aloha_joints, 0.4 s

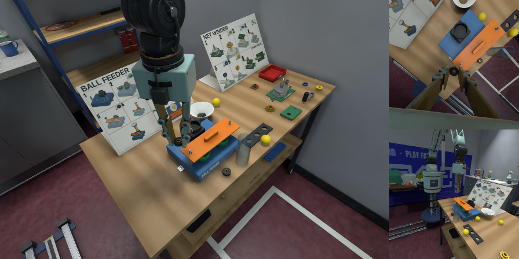R joints -6 42 112 1 26 -30, 735 83 197, 0 1 -100, 58 -82 -1, 28. Torso joints 255. Base. Camera 525 -276 626, 44 57 -70, 74 -67 -8
[-0.112, 0.727, 1.963, 0.019, 0.454, -0.519, 0.16, 0.255, 0.000, 0.000, 0.000]

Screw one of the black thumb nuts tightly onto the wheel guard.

[-0.096, 0.780, 1.912, -0.001, 0.448, -0.591, 0.11, 0.255, 0.000, 0.000, 0.000]
